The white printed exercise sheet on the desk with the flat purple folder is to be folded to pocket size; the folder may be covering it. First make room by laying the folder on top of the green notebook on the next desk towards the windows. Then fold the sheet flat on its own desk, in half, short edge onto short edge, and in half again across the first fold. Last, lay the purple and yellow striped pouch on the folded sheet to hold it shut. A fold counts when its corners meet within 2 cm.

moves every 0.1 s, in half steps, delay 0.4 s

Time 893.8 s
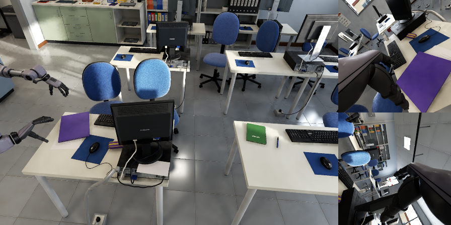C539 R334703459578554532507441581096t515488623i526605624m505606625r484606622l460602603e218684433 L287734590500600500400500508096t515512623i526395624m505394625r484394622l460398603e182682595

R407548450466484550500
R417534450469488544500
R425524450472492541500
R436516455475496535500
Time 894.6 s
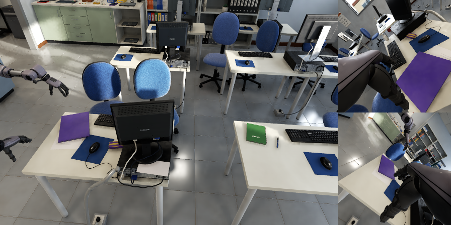C539 R292727442515598511501488599096t515488623i526605624m505606625r484606622l460602603e211686429 L287734590500600500400500508096t515512623i526395624m505394625r484394622l460398603e182682595

R495500497
hold
hold
hold
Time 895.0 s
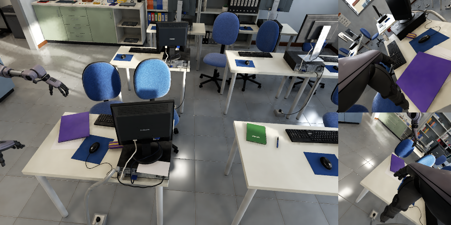C539 R285729436502600501502499600096t515488623i526605624m505606625r484606622l460602603e209686428 L287734590500600500400500508096t515512623i526395624m505394625r484394622l460398603e182682595

L499508487484488509500t500498501i500502501m500502500r500502500l500501501
L495518476469476518500t500495501i499505501m500506500r501506500l501504502
L496518474465470521500t500492501i499508501m500509500r501509500l501506503
L496514474465470521500t500490501i499509500m500510500r501510500l502507503
L497512477464472523500t500490500i499510500m500510500r501510500l501506503
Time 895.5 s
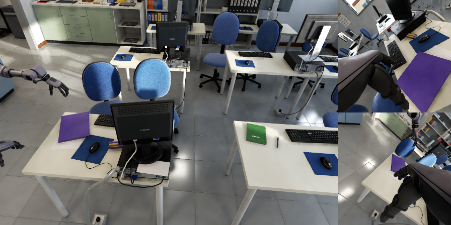C539 R284729435500600500501500600096t515488623i526605624m505606625r484606622l460602603e209686428 L287734590500600500400500508096t515512623i526395624m505394625r484394622l460398603e182682595

L497512477466472523500t500489500i499510500m500511500r501510500l501506502
L499508477468472523500t500489500i499510500m500511500r501510500l501507502
R500500500 L498506473468472525500t500494500i500504500m500506500r501506500l502507502
L499502475468472525500t500490500i500504500r500505500l502507501
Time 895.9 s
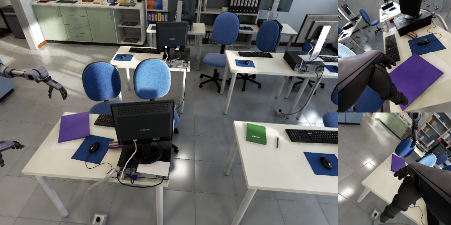C539 R284729435500600500501500600096t515488623i526605624m505606625r484606622l460602603e209686428 L286737584489596474402486489085t515504624i525404626m505403625r485403622l462404606e185683595

L499500475469472528500t500501500i500501500m500501500r500501500l501503500
L499498475469472528500t500499500i500504500m500504500r500504500l501504500
L499496475469474528500t500494500m500502500
L499494477471476528500t501478497i499510499m500505499
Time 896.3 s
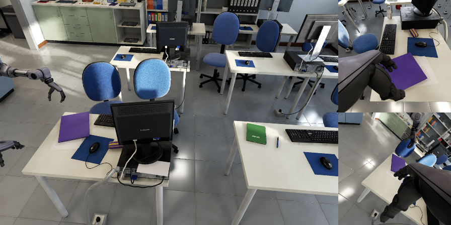C539 R284729435500600500501500600096t515488623i526605624m505606625r484606622l460602603e209686428 L285739578481583448410465476061t515491625i524415626m505415625r486415622l463413609e189683595

L501490478473476529500t500499500i500501500m500502500
L501488476472476531500i500499500m500501500
L501488478472476533500
L503486478474478531500
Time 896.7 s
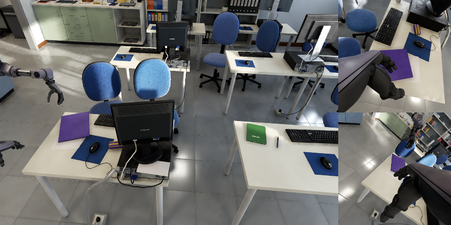C539 R284729435500600500501500600096t515488623i526605624m505606625r484606622l460602603e209686428 L285738571479564426425441470055t515488625i524418626m505418625r486419622l465418609e193682596

L503484480476480532500
L503482480476480533500
L504480481476482533500
L504480482476484533500
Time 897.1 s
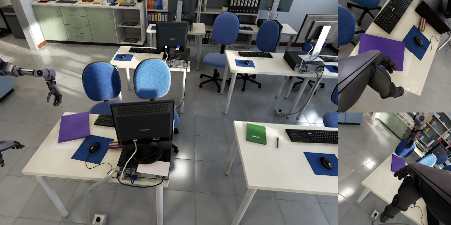C539 R284729435500600500501500600096t515488623i526605624m505606625r484606622l460602603e209686428 L285735566482545412444422472049t515484625i523420625m505420625r486420622l465419610e197682597

L504476482476484533500
L504476482478484534500
L504476484480486532500
L502484490487494520500
